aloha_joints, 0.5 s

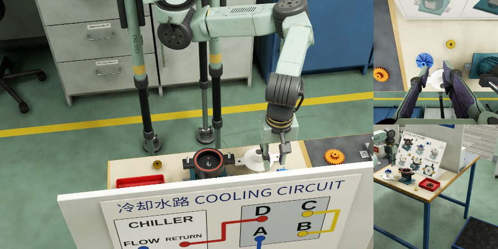R joints -65 106 81 90 74 98 -23, 734 165 94, 0 0 -100, -7 -100 0, 30. Torso joints 556. Camera 1504 -140 1115, -67 8 -73, 17 98 -5
[-1.133, 1.848, 1.419, 1.566, 1.289, 1.718, -0.402, 0.25, 0.556]

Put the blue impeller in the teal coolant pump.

[-1.179, 1.809, 1.453, 1.555, 1.335, 1.689, -0.331, 0.25, 0.556]
